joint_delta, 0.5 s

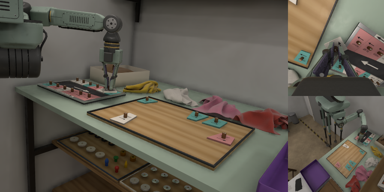R joints -84 108 80 123 69 89 -84, 593 127 83, 0 -1 -100, -69 72 0, 11. Torso joints 541. Base. Camera 97 -746 319, 60 76 -26, 80 -60 9

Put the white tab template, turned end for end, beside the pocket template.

R441509563442525466295497 B500500500
